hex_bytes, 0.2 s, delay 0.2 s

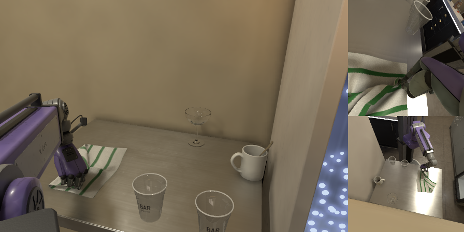R -284 501 661, -18 97 18, 68 26 -68, 0, tips 16 44 119, 16 58 121, 7 33 70, -8 29 64, -17 31 56. Camera 526, 1 38 92, 100 -2 0

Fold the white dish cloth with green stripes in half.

8007F67BC7E38047FEFFF800800800800800800800800800800800800800800800
